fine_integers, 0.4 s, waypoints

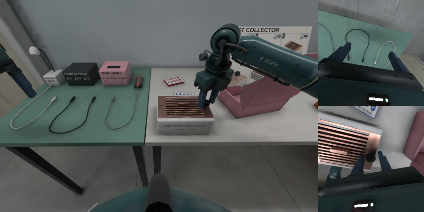R 468 -173 96, 0 -2 -100, 44 -90 2, 41. L 415 433 175, 0 0 -100, 0 100 0, 110. Base. Head 0 42. Camera 113 0 397, 74 0 -67, 0 -100 0
46838,-17316,9637,30395,7134,-83,4127,41521,43314,17534,-17,31412,6,11000,0,0,0,-3,7341

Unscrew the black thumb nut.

46843,-17318,9652,30386,7164,-76,3313,41517,43311,17539,-17,31412,6,11000,-8,-9,0,9,7343
